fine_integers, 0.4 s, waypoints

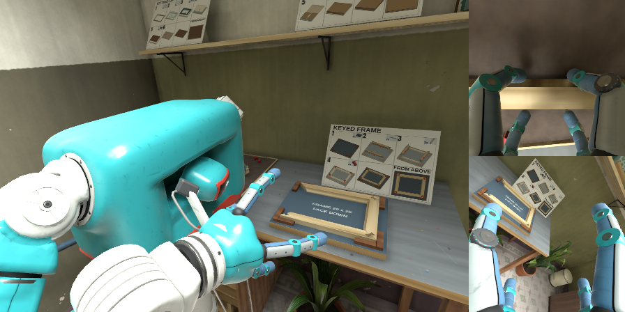R 329 -109 387, 19 95 -24, 98 -17 7, 126, tips 0 -73 123, 72 0 123, 0 72 123, -72 0 123. L -179 596 28, 2 1 -100, -59 81 0, 68, tips 0 41 123, 41 0 123, 0 -40 124, -41 0 123. Base. Camera 448 -380 620, -50 78 -39, 86 51 -8
32924,-10904,38732,-15103,-13431,-12546,12610,0,-7256,12322,7237,0,12328,0,7239,12327,-7238,0,12328,-17949,59623,2781,-9693,29714,4,6756,0,4055,12284,4072,0,12290,0,-4041,12360,-4116,0,12276,0,0,0

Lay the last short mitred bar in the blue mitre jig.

32931,-10909,38732,-15102,-13432,-12549,12610,0,-7253,12323,7235,0,12329,0,7235,12329,-7235,0,12329,-17910,59633,2587,-9702,29705,20,5072,0,3055,12284,3072,0,12290,0,-2941,12260,-3116,0,12276,-16,8,-3
